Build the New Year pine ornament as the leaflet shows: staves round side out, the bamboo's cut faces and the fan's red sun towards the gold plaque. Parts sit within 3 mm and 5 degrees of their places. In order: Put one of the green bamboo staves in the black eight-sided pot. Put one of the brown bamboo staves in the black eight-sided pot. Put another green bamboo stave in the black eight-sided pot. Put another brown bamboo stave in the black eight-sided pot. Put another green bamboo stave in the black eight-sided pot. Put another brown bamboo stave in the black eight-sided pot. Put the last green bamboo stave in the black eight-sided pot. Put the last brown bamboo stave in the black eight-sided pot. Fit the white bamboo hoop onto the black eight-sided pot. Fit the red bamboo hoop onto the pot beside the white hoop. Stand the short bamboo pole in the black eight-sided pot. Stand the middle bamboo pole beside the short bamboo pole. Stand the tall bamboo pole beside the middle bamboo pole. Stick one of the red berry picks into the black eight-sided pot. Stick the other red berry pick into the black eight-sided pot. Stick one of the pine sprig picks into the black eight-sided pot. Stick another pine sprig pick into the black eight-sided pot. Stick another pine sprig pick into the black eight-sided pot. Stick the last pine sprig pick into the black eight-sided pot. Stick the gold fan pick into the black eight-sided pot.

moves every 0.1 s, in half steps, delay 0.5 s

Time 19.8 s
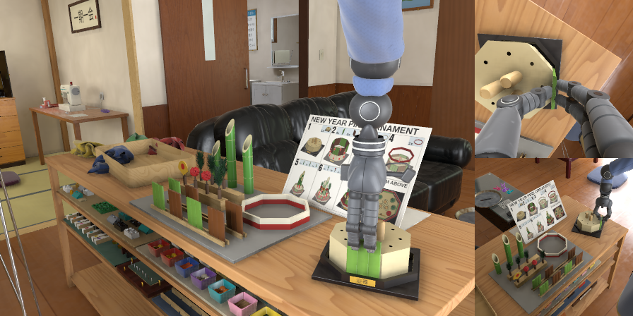C514 R560590432498600497458496409001t500487676i515512678m485512677e524435359

Rt500499500i500501500m500501500
Rt500498500i500502500m500502500
Rt500497500i500503500m500503500
Rt500496500i500504500m500504500
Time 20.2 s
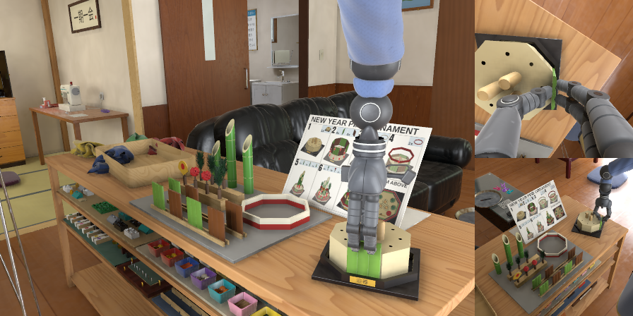C514 R560590432498600496458496409002t500487676i515512678m485512677e525435360

hold
Rt500497500i500503500
Ri500502500m500502500
hold
Rt500499500
hold
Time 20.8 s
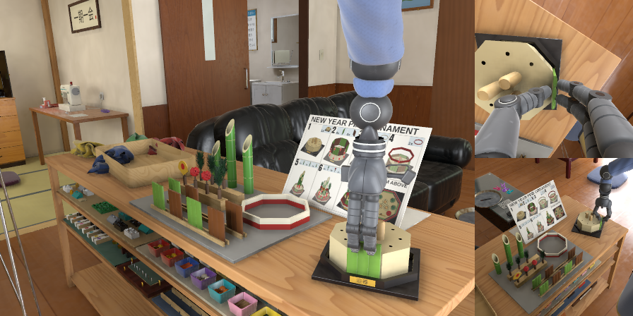C514 R560590432498600496458496409010t500483676i515516678m485516678e525435360

hold
R496474500
R492448503t500498500i500503500m500502500
R476432520500504500500
R452436542500508500500t500498500i500502500m500502500
R428460569500512500500e506492520
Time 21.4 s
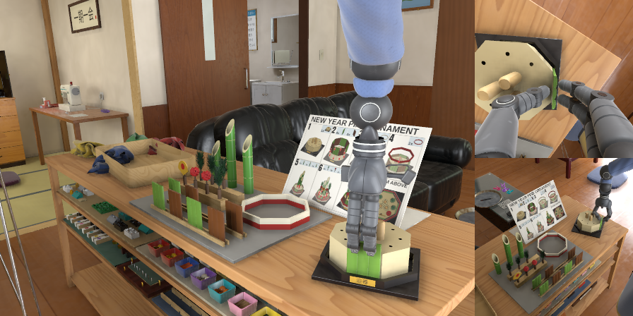C514 R560590432498600496458496409015t500481676i515518678m485518678e525435360

R409490584500516500500e512504541
R400504593500518500500e515512557
R398506593502518500500e513522557
R400502593502518500500e511522559
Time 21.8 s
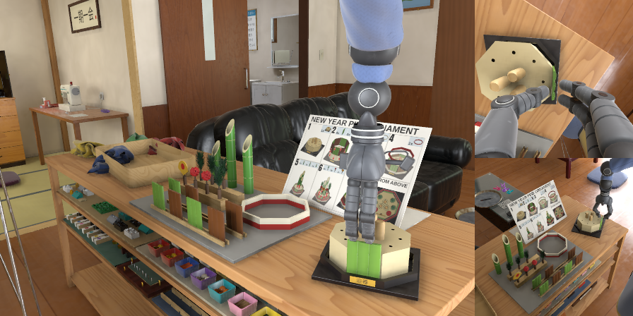C514 R557580435498600497456496410018t500479676i515520678m485520678e524431356

R397504589502518500500e512520567
R398502593502518500500
R400504591502518500500
R400504591502518500500
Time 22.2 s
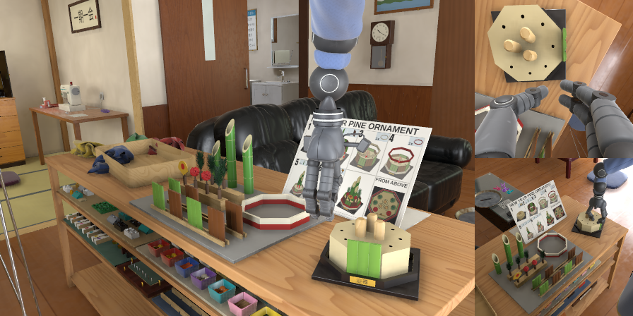C514 R538578452498600497446497416019t500478676i515520678m485520678e527432367

R401504589502516500500e502526586
R411502580502514500500e499522580
R426500569502512498500e498518566
R444502547502510500500e496516547
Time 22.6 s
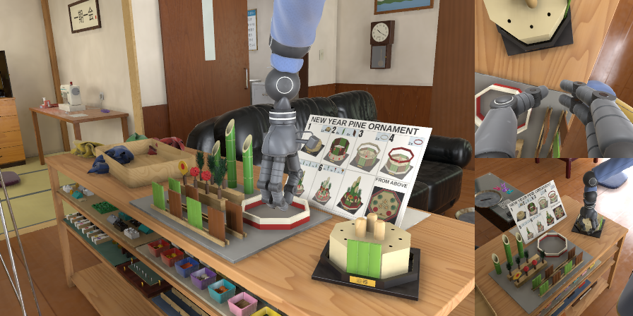C514 R520579468499600498437498423019t500478676i515520678m485520678e529435380

R463500531502506500500
R481500514
R492498505
hold
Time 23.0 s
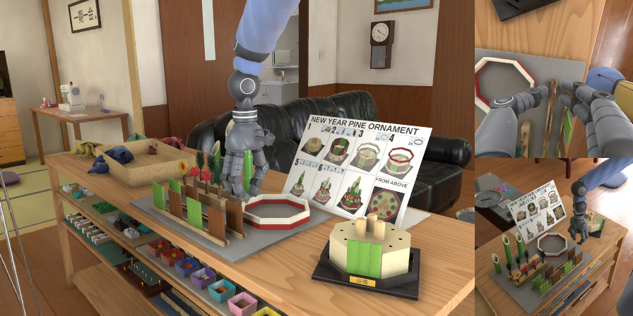C514 R498580488500600499427499432019t500478676i515520678m485520678e529442403

hold
hold
hold
hold
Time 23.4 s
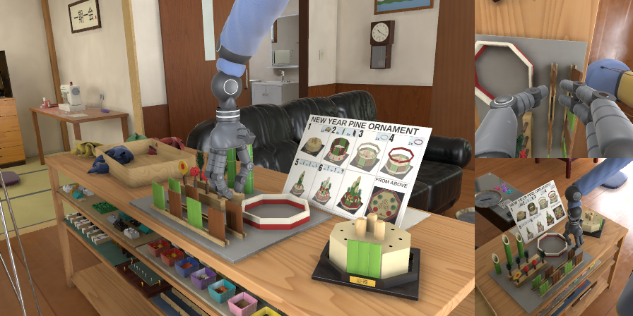C514 R492581494500600500425500434019t500478676i515520678m485520678e528443408

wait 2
R500512500
R500528498
R500540498
R500540498
R498532498
R498520500
R498508500
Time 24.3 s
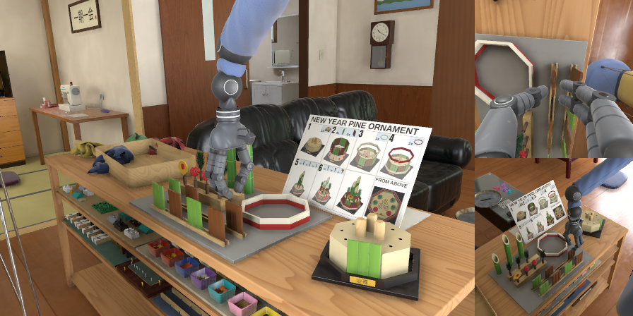C514 R492582494500600500425500434019t500478676i515520678m485520678e528444408

hold
hold
R498498500t500504500i500496500m500496500
Rt500505500i500495500m500495500
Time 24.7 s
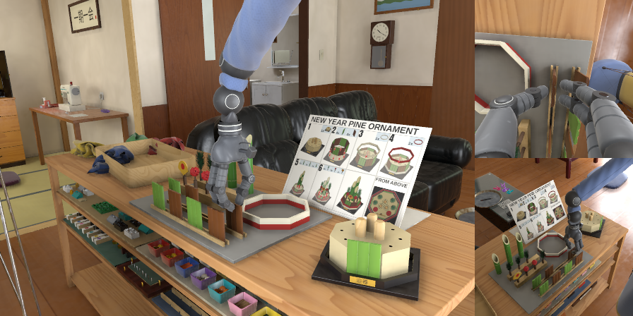C514 R492590494499600500425499434019t500478676i515520678m485520678e527449409

Ri500495500
Rt500505500i500495500m500495500
Rt500505500i500495500m500495500
Ri500495500m500495500
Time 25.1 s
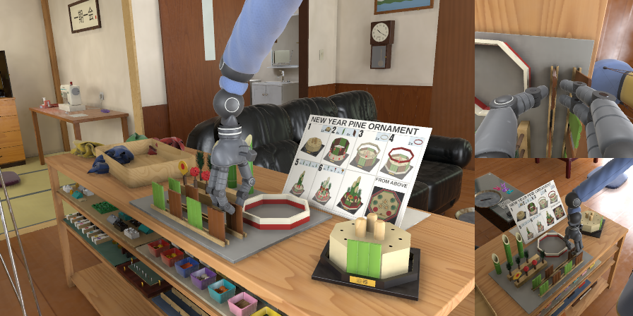C514 R492591494500600500425500434019t500478676i515520678m485520678e527450409

Rt500505500i500495500m500495500
Rt500503499i500498499m500498499
Rt500509496i500494497m500494497
Rt500514493i500490495m500490495
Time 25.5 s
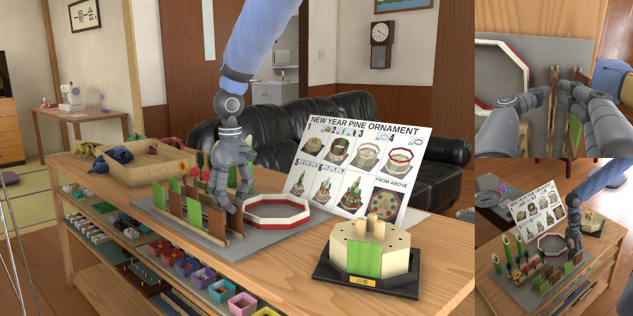C514 R492592494500600500425500434008t500484676i515515678m485515678e527450409

Rt500515493i500488495m500489495
Ri500488495m500488495
hold
Ri500488495
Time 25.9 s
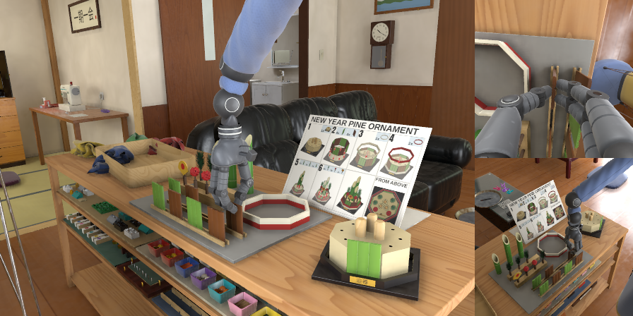C514 R492591494500600500425500434004t500486677i515513679m485512679e527450409

hold
R496494500
R496476500
R500452498
R513432485500494500500e509456465
R529424465500486500500e511440443
R551440437498474500500e508448413
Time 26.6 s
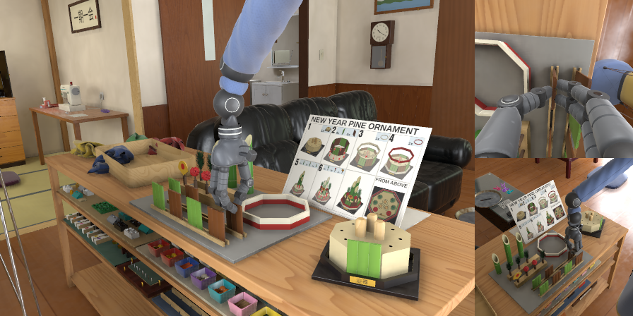C514 R492592494500600500425500434001t500488676i515512678m485512678e527450409

R571462417498464500500e503462393
R580476407498460500500e498466384
R584476408500460500500e492466386
R589474414500460500500e489466393
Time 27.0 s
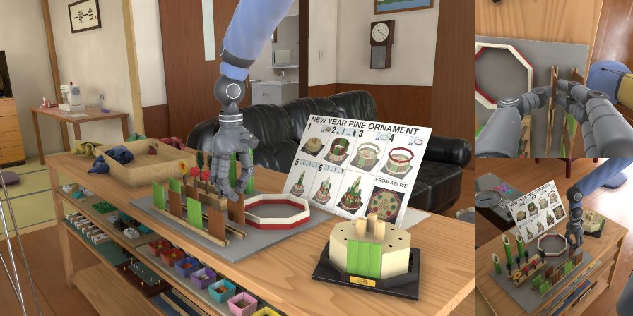C514 R494581492500600500427500432001t500488676i515512678m485512678e528444406

R591476418498458500500e485474403
R593476420498458500500e485474417
R598474421498460498500e481474423
R598476425500460498500e482480429
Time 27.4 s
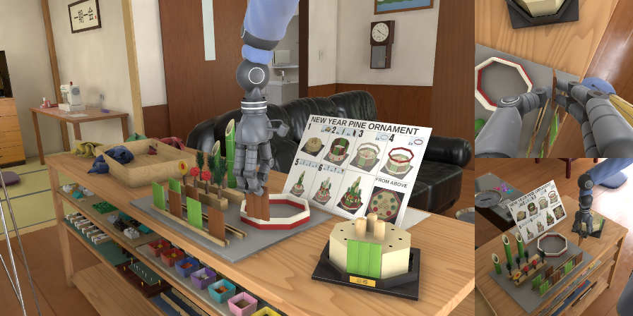C514 R512573472500600500449500414001t500488676i515512678m485512678e529433381

R600474427500458500500
R598480431498458500500
R605474437500460498500
R605476441500460498500e492488475
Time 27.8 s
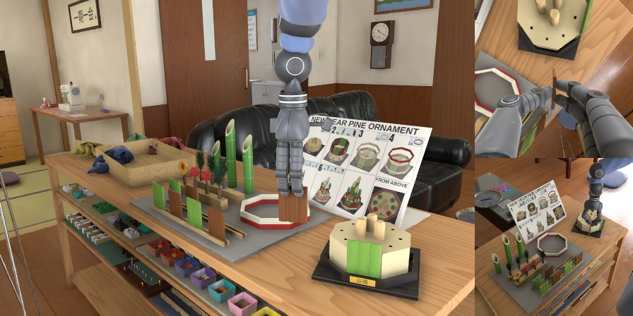C514 R533568455499600500477500403001t500488676i515512678m485512678e526427363

R603478443498462498500e499486490
R588488454498466498500e502492504
R571502464500474498500e503500508
R540516478500484498500
